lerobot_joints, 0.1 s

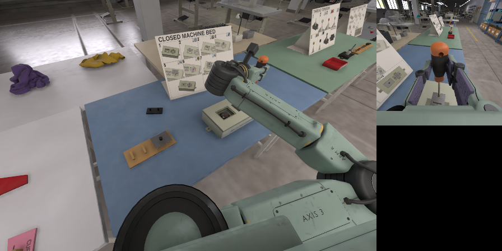R joints 95 92 -72 131 26 -101 -100, 641 -385 228, 47 -85 -26, -87 -49 1, 32. Torso joints 618. Base. Head -13 51. Camera 231 -18 492, 62 -15 -77, -23 -97 0
{"j1.pos": 95.4, "j2.pos": 91.9, "j3.pos": -72.3, "j4.pos": 130.9, "j5.pos": 26.3, "j6.pos": -100.9, "j7.pos": -100.4, "grip.pos": 27, "t1.pos": 617.7, "forward.pos": 0.0, "left.pos": 0.0, "turn_left.pos": 0.0, "pan.pos": -13.5, "tilt.pos": 50.7}

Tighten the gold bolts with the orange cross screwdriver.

{"j1.pos": 99.2, "j2.pos": 90.3, "j3.pos": -68.8, "j4.pos": 133.2, "j5.pos": 31.2, "j6.pos": -94.8, "j7.pos": -104.9, "grip.pos": 15, "t1.pos": 618.0, "forward.pos": 0.0, "left.pos": 0.3, "turn_left.pos": 0.0, "pan.pos": -13.4, "tilt.pos": 50.7}
